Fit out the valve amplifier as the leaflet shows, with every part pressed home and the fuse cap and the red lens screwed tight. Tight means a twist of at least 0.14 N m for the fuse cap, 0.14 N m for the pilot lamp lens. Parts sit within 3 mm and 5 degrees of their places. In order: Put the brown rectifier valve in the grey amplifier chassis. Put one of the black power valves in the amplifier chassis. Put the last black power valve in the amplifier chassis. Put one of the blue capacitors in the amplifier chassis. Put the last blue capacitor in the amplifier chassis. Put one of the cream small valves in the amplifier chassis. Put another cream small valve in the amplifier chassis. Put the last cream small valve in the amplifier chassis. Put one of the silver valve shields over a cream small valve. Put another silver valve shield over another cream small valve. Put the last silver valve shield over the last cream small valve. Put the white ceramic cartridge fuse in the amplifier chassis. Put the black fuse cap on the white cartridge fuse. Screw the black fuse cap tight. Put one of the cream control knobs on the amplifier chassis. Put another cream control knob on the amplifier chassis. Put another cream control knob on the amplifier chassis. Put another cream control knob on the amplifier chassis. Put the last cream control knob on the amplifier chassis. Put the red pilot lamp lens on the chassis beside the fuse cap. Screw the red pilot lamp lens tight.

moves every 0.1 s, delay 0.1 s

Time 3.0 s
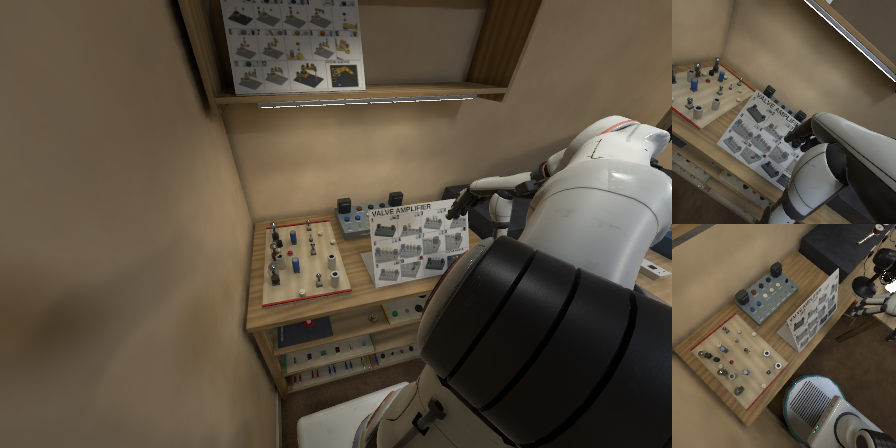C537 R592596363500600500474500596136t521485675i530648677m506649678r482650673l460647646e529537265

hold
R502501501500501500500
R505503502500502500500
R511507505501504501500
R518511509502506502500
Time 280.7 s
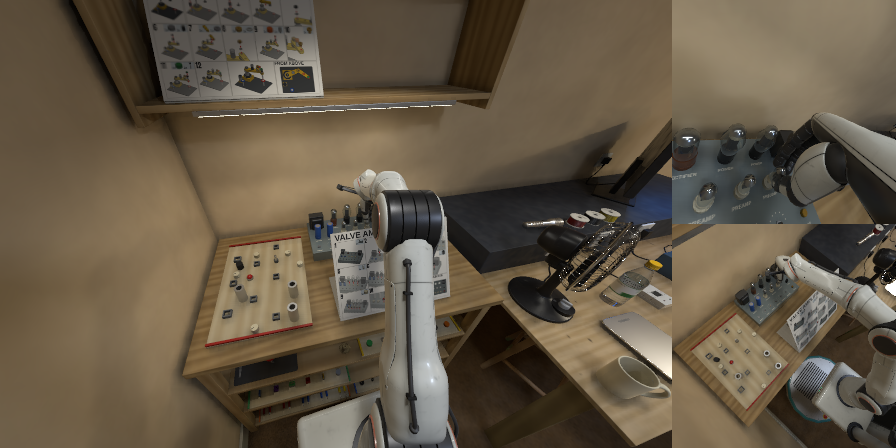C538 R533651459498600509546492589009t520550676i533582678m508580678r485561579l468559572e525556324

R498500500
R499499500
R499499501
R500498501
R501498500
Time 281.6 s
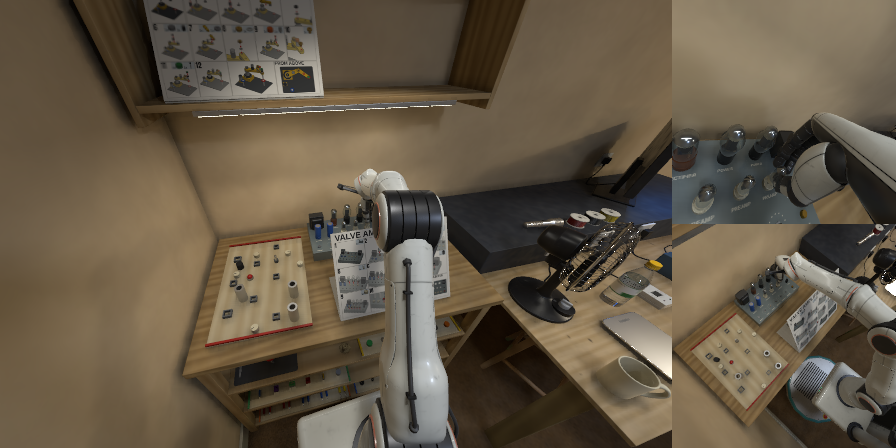C538 R535651459498600509545493589009t518550676i533581678m509581678r485561579l468559572e527557323

R501502501
R501501500t506528490m500491496
R502500499
hold
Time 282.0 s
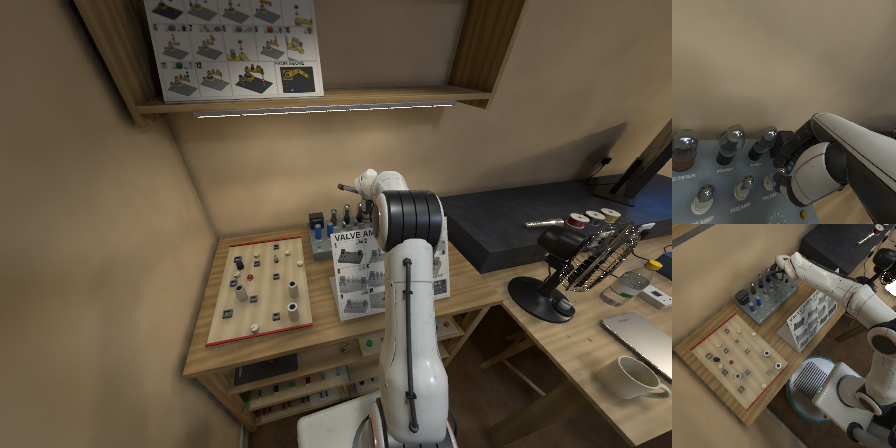C538 R534651460498600509545493589009t518550676i533581678m509581678r485561579l468559572e526557324

R501501500
R500502499
hold
hold
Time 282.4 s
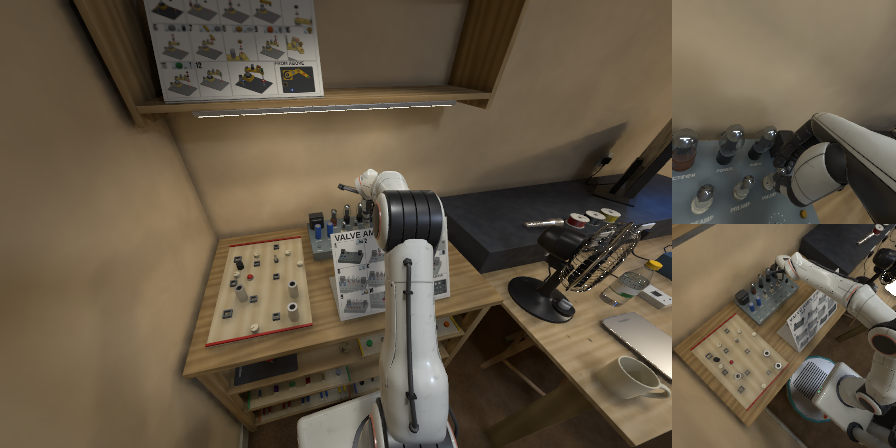C538 R534651460498600509545493589009t519550676i533581678m509580678r485561579l468559572e526556324

R502502499
R503501498t507528490
hold
R501500498
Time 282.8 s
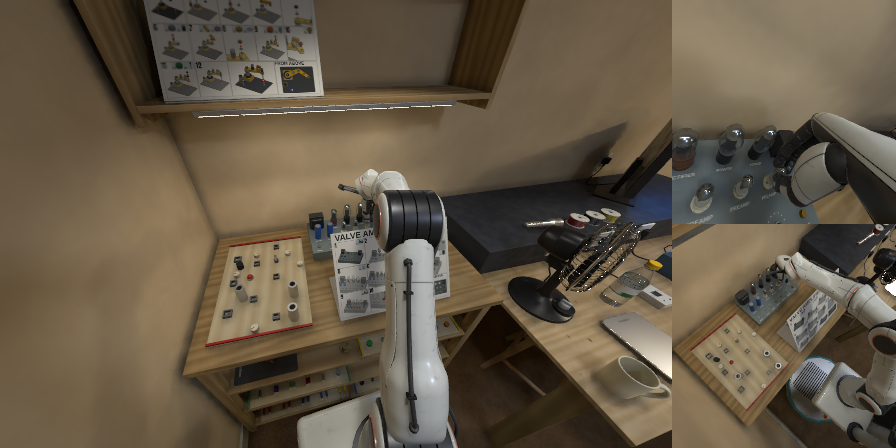C538 R534651460498600509545493589009t519550676i533581678m509581678r485561579l468559572e526556324

R501499498
R501499498
R500498497
R500499497
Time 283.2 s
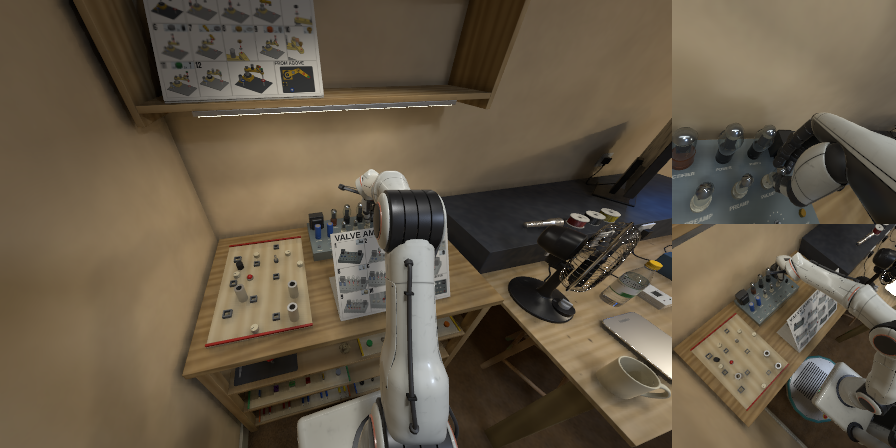C538 R536651458498600509545493589009t519550676i533581678m509580678r485561579l468559572e528556322

R500500498
R500502499
R500503499
R499503499t508528490
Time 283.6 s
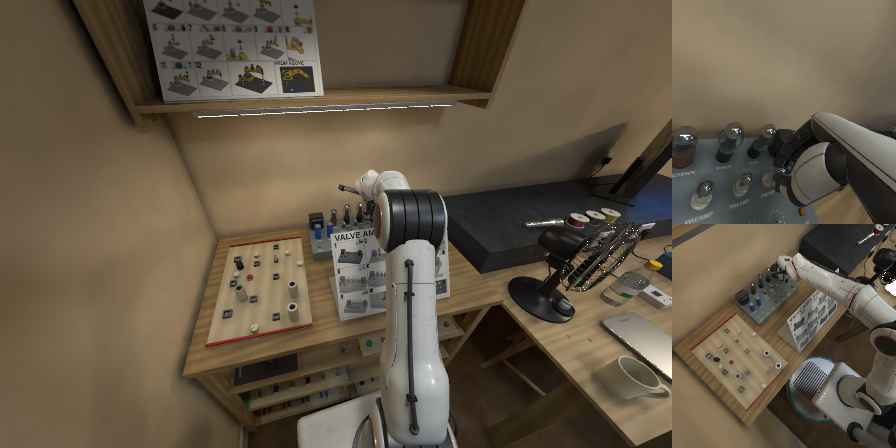C538 R534651458498600510545492589009t519550676i533581678m509580678r485561579l468559572e526555323

R499504500
R498503500
R497502499
hold
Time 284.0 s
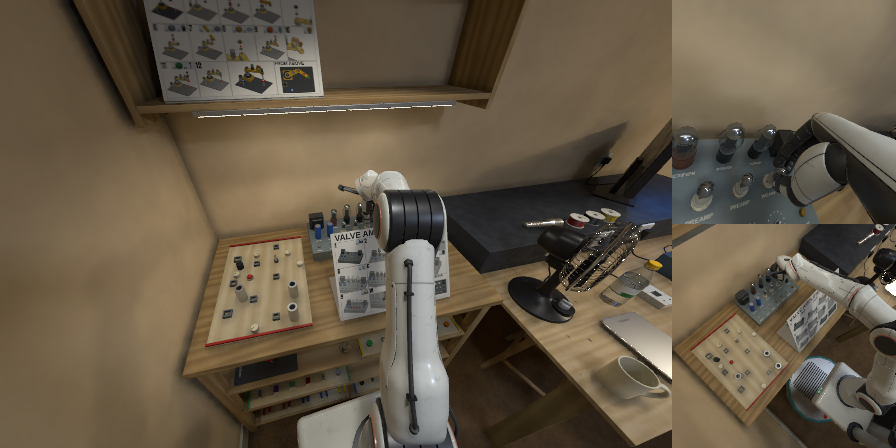C538 R534651459498599510545492589009t519550676i533581678m509580678r485561579l468559572e526556323

hold
hold
R499500498
R499499498
R499498498500503501500
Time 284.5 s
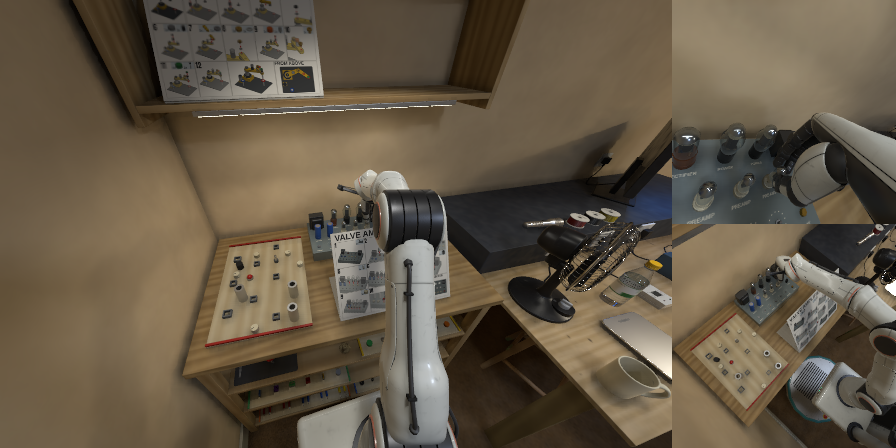C538 R534651459498600510545492589009t519550676i533581678m509580678r485561579l468559572e526556323

R499497499499506501500
hold
hold
hold
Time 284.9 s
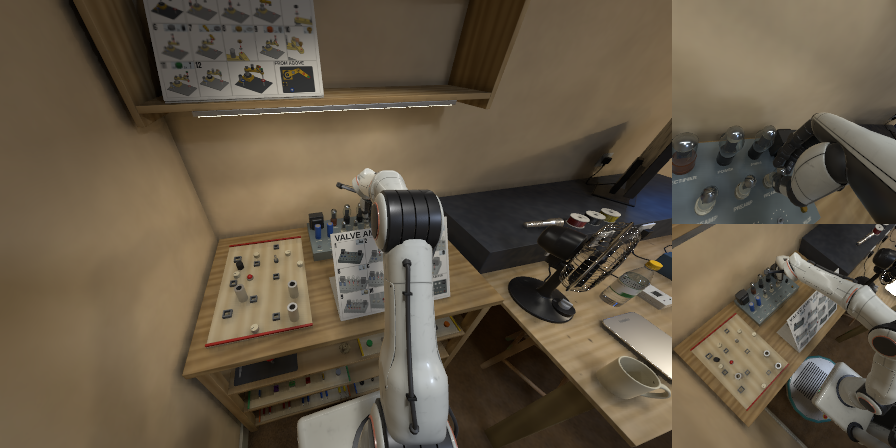C538 R535650458497600509550494586009t519550676i533581678m509580678r485561579l468559572e527556322

Rt509528490m499490496
hold
hold
R501499499
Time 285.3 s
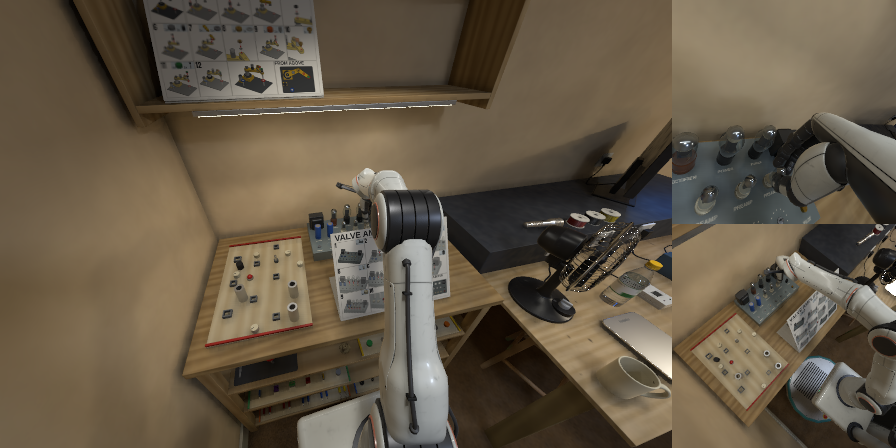C538 R533650458498600509550494586009t521550677i533581678m508579678r485561579l468559572e525556323

R502499499m500493497
hold
hold
hold
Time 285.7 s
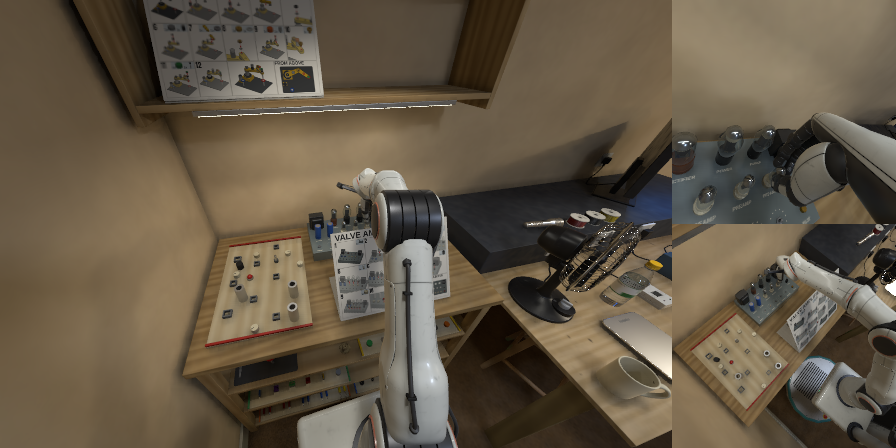C538 R534650458498600509550494586009t521549677i532581678m508578678r485561579l468559572e525556323

hold
Rt506529490
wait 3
R501499499
R501499500
R501500500
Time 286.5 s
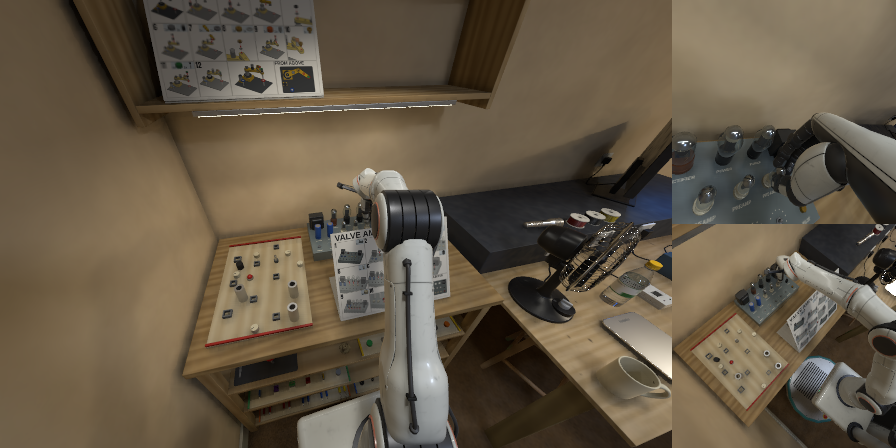C538 R534650459498600509550494586009t521549677i532581678m508578678r485561579l468559572e525556323

R500501499
hold
R500500499t505529490i497477490
R500501499
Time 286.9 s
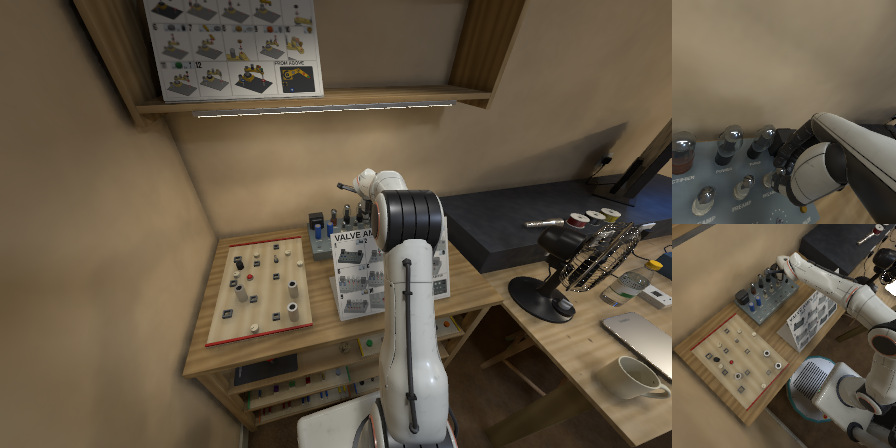C538 R534651459498600509550494586009t521549677i533581678m508578678r485561579l468559572e525556324

R500501499
R500499499
hold
hold
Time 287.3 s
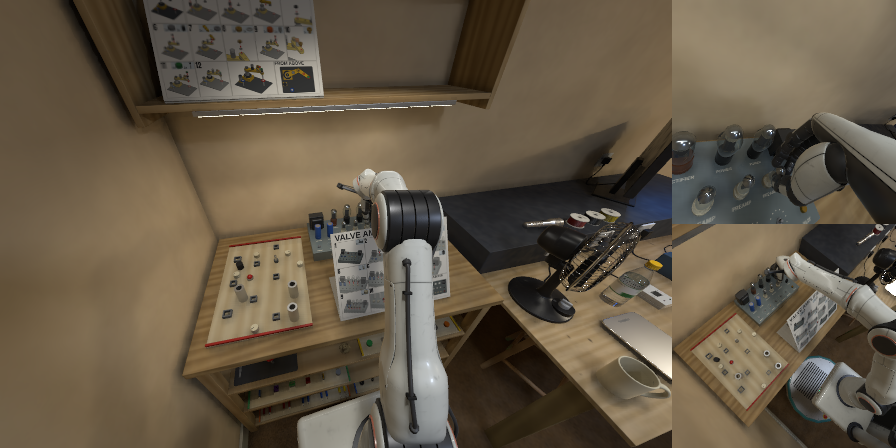C538 R534651459498600509550494586008t520550677i536580678m508579678r485561579l468559572e525556324

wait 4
R500501499
R500502499
R500503499
hold
R500504499t507528490m500493496
R500503499
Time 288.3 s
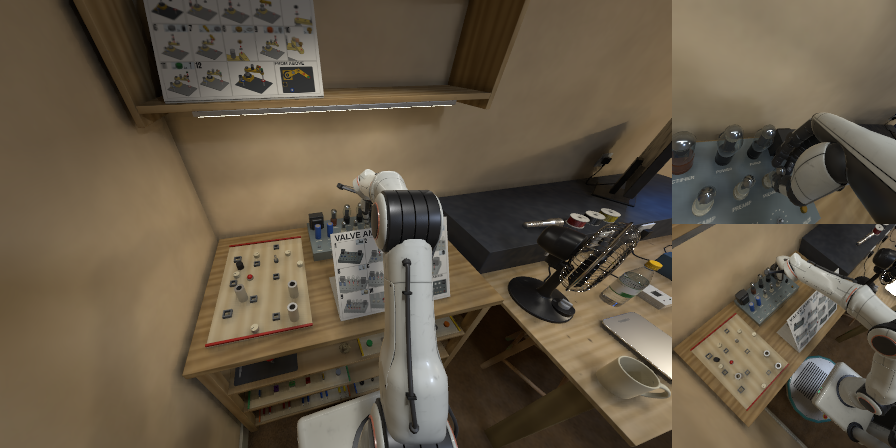C538 R534651459498600509550493586008t520550677i536579678m508579678r485561579l468559572e525556324

R500502499
R501502499
R501501499
R501500498
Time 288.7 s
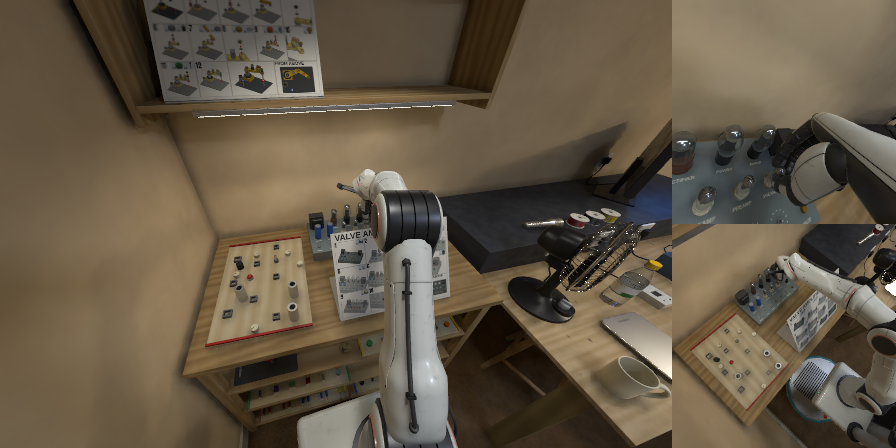C538 R534651459498600509550494586008t521550677i536579678m508579677r485561579l468559572e525556324

hold
R500499498
hold
R499500499t506525492i494480492m500495498
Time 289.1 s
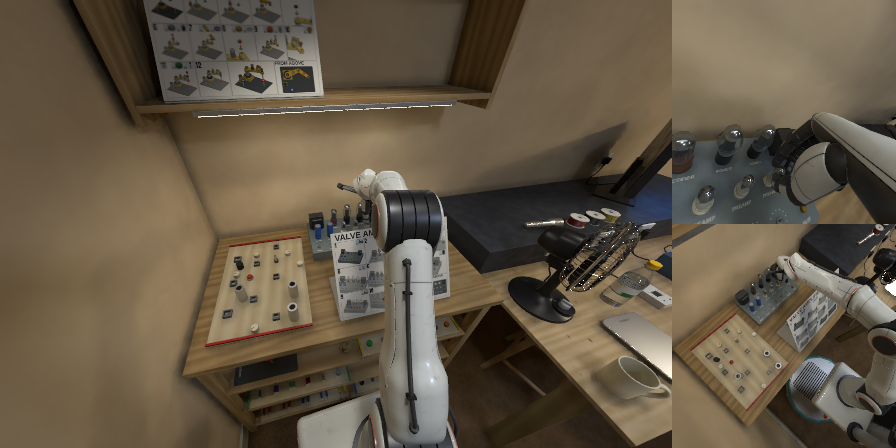C538 R535651458498600509550494586008t521550677i536579678m508579677r485561579l468559572e527556323

R499501499t505520493i495484493m501497499
R499502499t506521493i495483493
R500503499t506525492i494481492m500495498
Rt506528490i494479491m500493497
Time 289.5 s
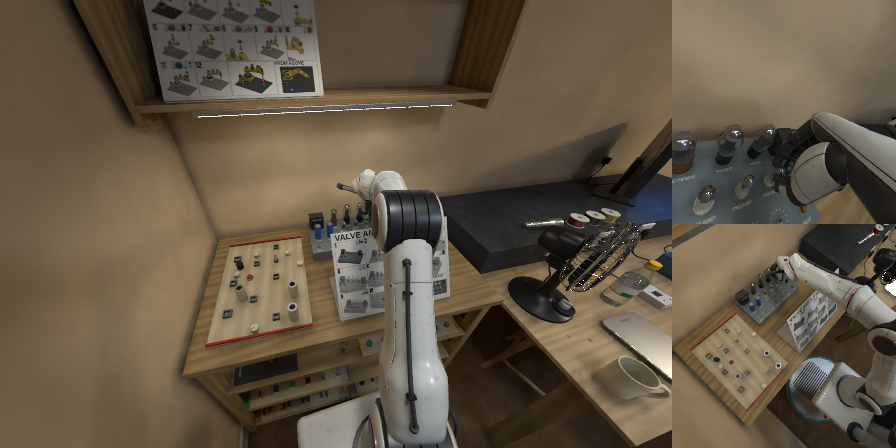C538 R534651459498600509550493586009t521549677i535580678m509579678r485561579l468559572e525556324

R499503499t506530489i494478491m499492497
R499502499i495477490
hold
R499502500
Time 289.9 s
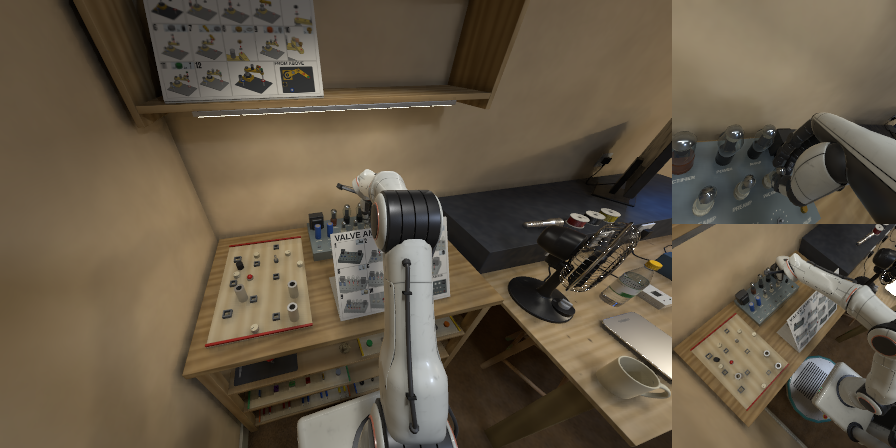C538 R534651459498600509550493586009t521550677i533581678m508579678r485561579l468559572e525556324

R500500500
R501500499
R501500499
R502499500
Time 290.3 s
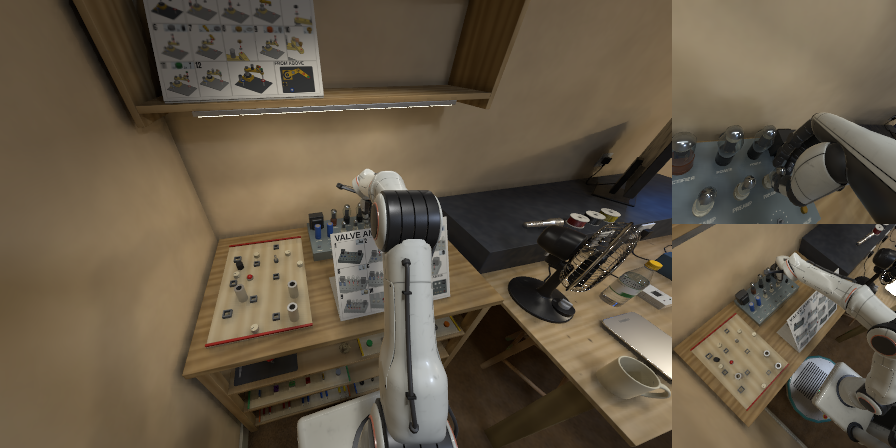C538 R535651458498600509550493586009t521550677i533581678m508578678r485561579l468559572e527557323

R502500499
R502501499
R501501499
R500502500
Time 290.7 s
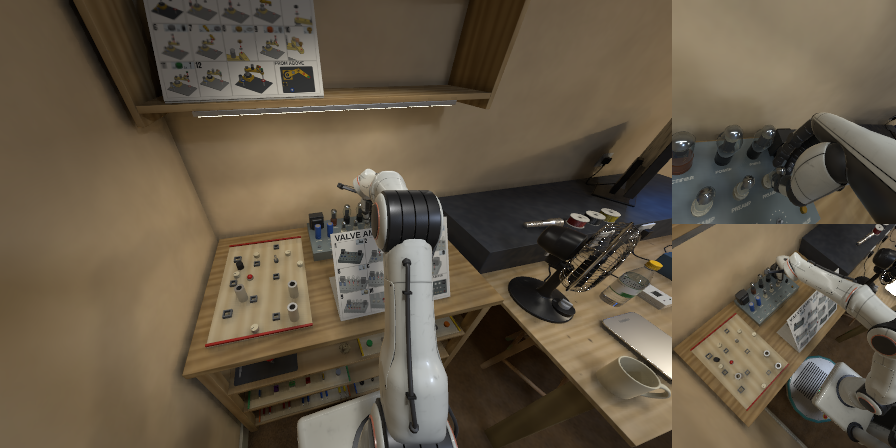C538 R534651459498600509550494586009t521549677i533581678m508578678r485561579l468559572e526557324

R500502499
R501502499
R502501498
Rt504530489m501495497
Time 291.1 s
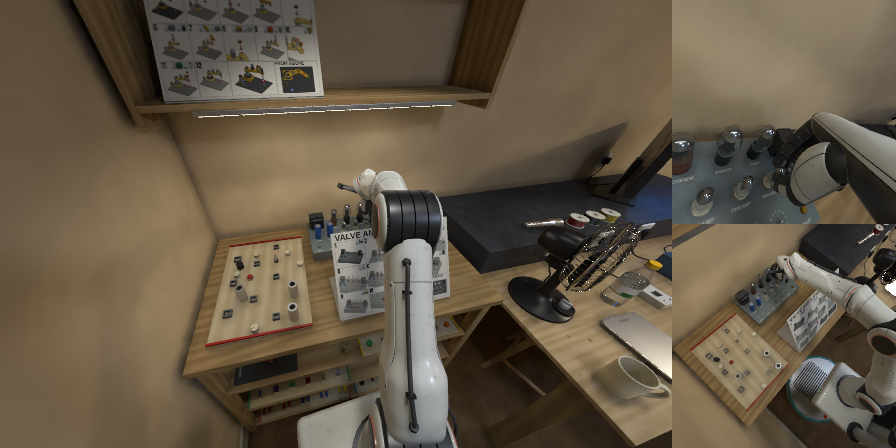C538 R534651459498600509550494586009t522549677i533581678m508577678r485561579l468559572e526557324

R501500497
R500499497
hold
R499498498
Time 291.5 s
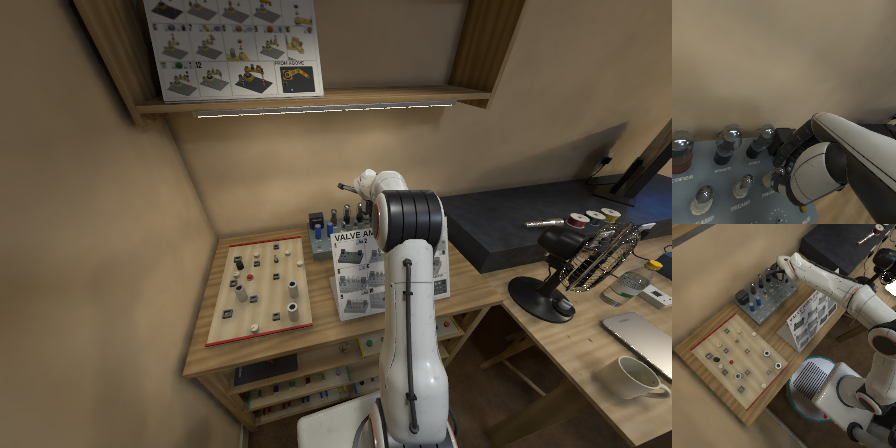C538 R536651457497600509550494586009t523549677i534581678m509578678r485561579l468559572e527556323

hold
R499500498
R499502498
R500504498
